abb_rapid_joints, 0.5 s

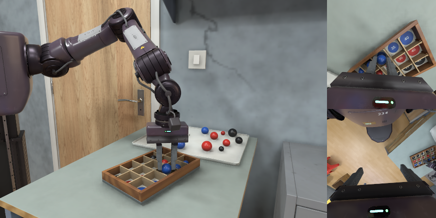R joints 158 11 -119 84 80 115 -43, 308 17 470, 0 0 -100, 0 100 0, 110. L joints -44 128 14 85 -55 29 -86, 486 489 49, 0 0 -100, -34 -94 0, 27. Torso joints 735. Base. Camera 1013 221 336, -88 43 -21, 44 90 1
T_ROB_R: MoveAbsJ [157.9,10.9,-118.7,83.5,79.7,114.9,-42.5], vmax, fine, tool0;
T_ROB_R: g_MoveTo 110.0;
T_ROB_L: MoveAbsJ [-43.8,127.8,13.8,85.1,-55.5,29.0,-86.2], vmax, fine, tool0;
T_ROB_L: g_MoveTo 26.7;
Set_torso [735.1];
Set_base [0.0,0.0,0.0];

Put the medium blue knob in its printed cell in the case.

T_ROB_L: MoveAbsJ [-44.2,127.9,13.9,84.9,-55.1,29.0,-86.0], vmax, fine, tool0;
T_ROB_L: g_MoveTo 41.7;
Set_base [0.0,-0.1,0.0];
